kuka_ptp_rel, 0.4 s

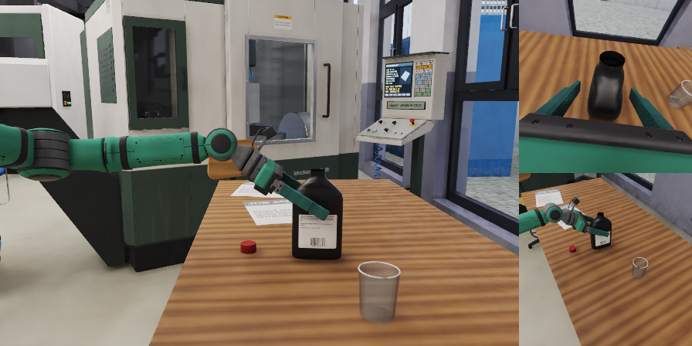R joints 17 71 79 73 100 37 14, 481 -772 123, -7 -84 -53, -100 9 0, 109. Camera -468 -616 373, 98 -1 -17, -1 -100 0

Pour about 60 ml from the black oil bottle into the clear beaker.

PTP_REL {A1 0.06, A2 -0.03, A3 -0.01, A4 -0.12, A5 -0.10, A6 0.00, A7 0.14}
GRIP(67.4)
